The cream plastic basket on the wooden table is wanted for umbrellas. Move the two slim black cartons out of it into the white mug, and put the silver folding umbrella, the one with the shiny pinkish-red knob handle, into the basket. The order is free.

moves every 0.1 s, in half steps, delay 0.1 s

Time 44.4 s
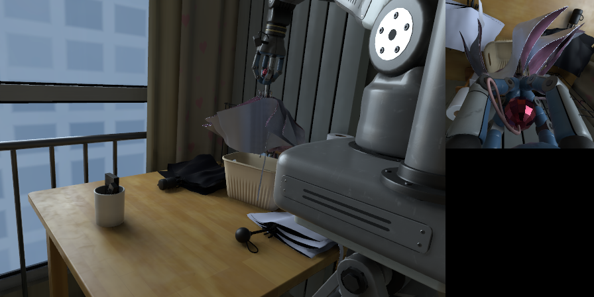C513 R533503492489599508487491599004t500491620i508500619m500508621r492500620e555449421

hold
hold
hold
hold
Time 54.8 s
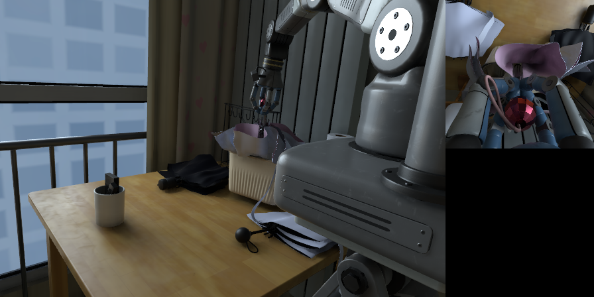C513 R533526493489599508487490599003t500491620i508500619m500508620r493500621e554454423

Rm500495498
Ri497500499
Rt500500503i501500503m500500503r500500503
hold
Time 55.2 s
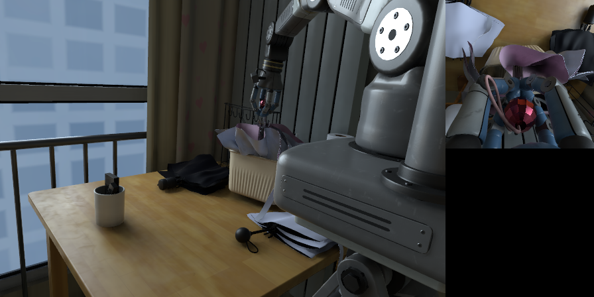C513 R533527493489599508487490599003t500491620i507500620m500508621r493500621e554454423

Rt500501502i500500503m500500502r502500502
R500498500t500504500i497500501m500502500r501500500
Rt500505500i495500500r500500499
R500498498t500506500i494500500r500500499
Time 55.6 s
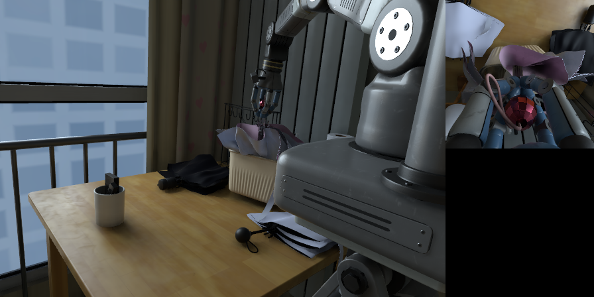C513 R533527493489599508487490599005t500492624i508500624m500510624r492500624e554454423

Rt500506499i492500501
Rt500508498i491500500
Rt500506498i491500498m500497499r504500499
Rt500509495i487500493m500491496r509500495
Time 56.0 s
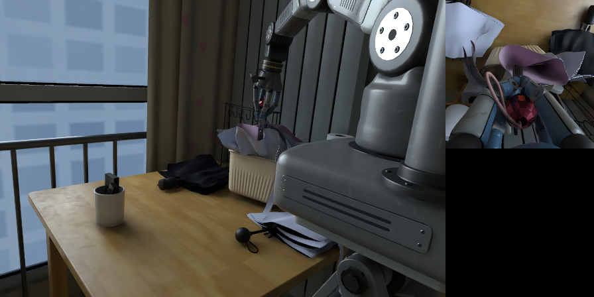C513 R533527493489599508487490599005t500493626i506500628m500511623r491500624e554454423

Rt500512493i482500491m500487494r513500493
Rr513500493
Rm500490495
hold
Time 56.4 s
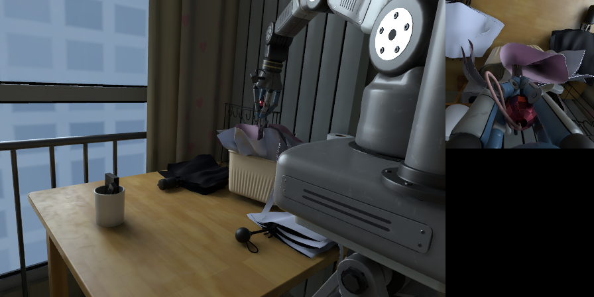C513 R533527493489599508487490599000t500494625i505500627m500507622r493500623e554454423

Rr511500494
hold
hold
R498492498
R495486497
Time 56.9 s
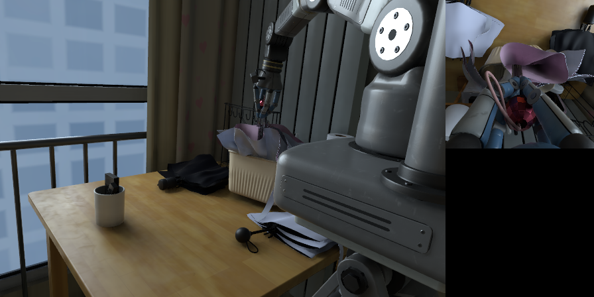C513 R533527493489599508487490599000t500494625i505500627m500507622r493500623e554454423

R488480497500502502500
R480480496500506502500
R475486494500512502500
R472492496499518504500
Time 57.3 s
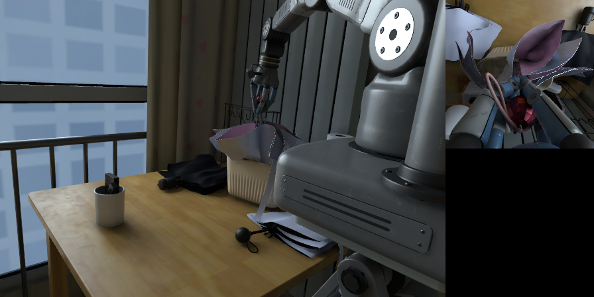C513 R530524493488599508490491599000t500494625i505500627m500507622r493500623e553453423

R470496497499522504500
R470498497499522504500
R472498496499518504500
R478498497501514504500
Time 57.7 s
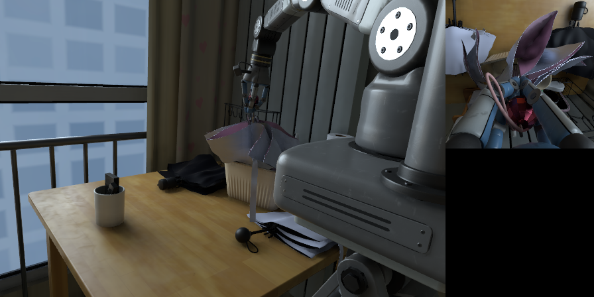C513 R523524492487599509506492599000t500494625i505500627m500507622r493500623e550454423

R486498497502510502500
R495496497500506502500
R498496498
hold
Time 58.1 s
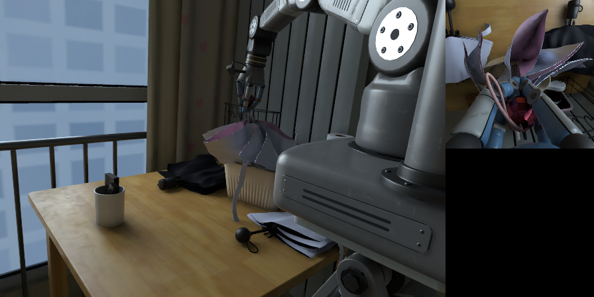C513 R520524492486599510512492599000t500494625i505500627m500507622r493500623e549454422

hold
hold
hold
hold
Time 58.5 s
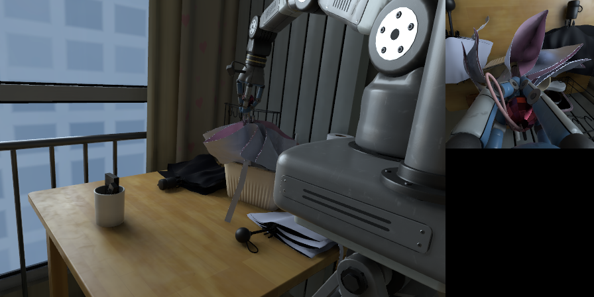C513 R520524492486599510512492599000t500494625i505500627m500507622r493500623e549455422

hold
hold
hold
hold
